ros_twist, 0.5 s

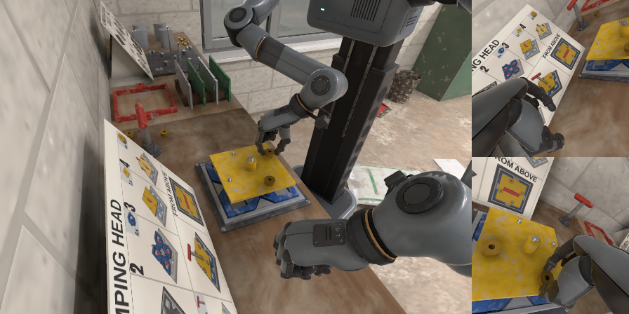R 463 60 866, 0 0 -100, 62 -79 0, 11, tips 17 28 123, 25 64 125, 6 45 64, -14 43 56. L 687 327 915, 0 0 -100, -57 82 0, 24, tips 17 -19 124, 26 -74 125, 6 -44 75, -13 -41 66. Camera 907 402 1324, -51 -55 -66, -75 66 2

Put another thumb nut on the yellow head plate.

right_twist: {linear: {x: 0.008, y: -0.003, z: -0.001}, angular: {x: 0.00, y: 0.00, z: 1.84}}
right_gripper: {position: 0.017}
right_thumb: {thumb_x: 0.000, thumb_y: -0.019, thumb_z: 0.002}
right_index: {index_x: 0.001, index_y: 0.017, index_z: 0.002}
right_middle: {middle_x: 0.000, middle_y: 0.000, middle_z: 0.000}
right_ring: {ring_x: 0.000, ring_y: 0.000, ring_z: 0.000}
left_twist: {linear: {x: 0.000, y: -0.001, z: 0.000}, angular: {x: 0.00, y: 0.00, z: 0.00}}
left_gripper: {position: 0.024}
left_thumb: {thumb_x: 0.000, thumb_y: 0.000, thumb_z: 0.000}
left_index: {index_x: 0.000, index_y: 0.000, index_z: 0.000}
left_middle: {middle_x: 0.000, middle_y: 0.000, middle_z: 0.000}
left_ring: {ring_x: 0.000, ring_y: 0.000, ring_z: 0.000}
